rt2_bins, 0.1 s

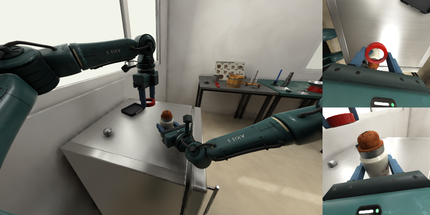R 515 73 905, 79 59 -14, 60 -80 0, 60. L 522 152 1012, 0 -1 -100, 96 -27 0, 59. Base. Camera 119 17 1208, 87 17 -47, 19 -98 0

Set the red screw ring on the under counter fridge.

0 128 128 128 128 128 128 140 128 132 127 128 128 115 142 128 128 128
